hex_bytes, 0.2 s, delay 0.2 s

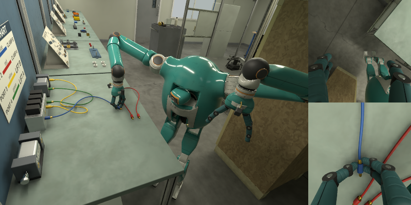R -155 613 884, 0 100 0, 54 0 84, 8, tips 0 -12 145, 12 11 146, -12 14 146. L 328 385 485, 0 100 0, -86 0 52, 126, tips 0 75 145, 12 -74 147, -12 -74 147. Base. Camera 629, 7 53 84, 99 -12 0

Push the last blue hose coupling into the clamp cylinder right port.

7F677567A803801A12FFF800800800800800800800800800800800800800800800000800800800800800800800800800800800800
